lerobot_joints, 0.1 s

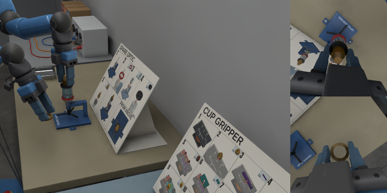R joints -1 1 102 0 -79 0, 538 -204 134, 42 1 -91, 3 -100 0, 45. L joints -27 26 80 0 -106 -93, 533 -9 175, 0 0 -100, -87 50 0, 42. Torso joints 845. Base. Camera 1040 -1197 702, -15 89 -42, 98 17 2
{"right_j1.pos": -1.3, "right_j2.pos": 1.5, "right_j3.pos": 102.2, "right_j4.pos": 0.3, "right_j5.pos": -78.8, "right_j6.pos": -0.1, "right_grip.pos": 48, "left_j1.pos": -26.5, "left_j2.pos": 25.5, "left_j3.pos": 80.3, "left_j4.pos": -0.3, "left_j5.pos": -105.7, "left_j6.pos": -93.3, "left_grip.pos": 45, "t1.pos": 845.0, "forward.pos": 0.0, "left.pos": 0.0, "turn_left.pos": 0.0}

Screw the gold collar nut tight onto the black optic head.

{"right_j1.pos": -1.3, "right_j2.pos": 1.5, "right_j3.pos": 102.3, "right_j4.pos": 0.3, "right_j5.pos": -78.8, "right_j6.pos": -0.1, "right_grip.pos": 38, "left_j1.pos": -26.5, "left_j2.pos": 25.6, "left_j3.pos": 80.3, "left_j4.pos": -0.3, "left_j5.pos": -105.9, "left_j6.pos": -66.4, "left_grip.pos": 45, "t1.pos": 845.0, "forward.pos": -0.1, "left.pos": 0.0, "turn_left.pos": 0.0}
